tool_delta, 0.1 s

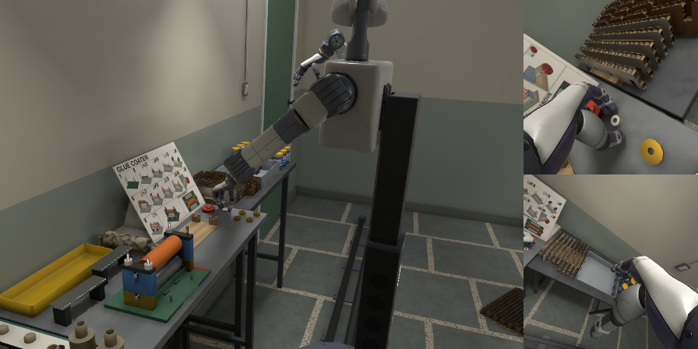R 209 186 1913, 0 100 0, -91 0 40, 96, tips 15 -12 123, 21 106 124, 4 106 125, -13 107 122, -28 104 102. L -127 678 1673, -1 100 1, 69 2 -73, 36, tips 15 -21 124, 23 -72 125, 6 -72 125, -10 -40 66, -22 -39 59. Base. Camera 701, 1 30 95, 100 -4 0

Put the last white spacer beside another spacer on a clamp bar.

R500500500 L500500503500500500501t500500500i500499500m500500499r500500500l500500500 B500500500
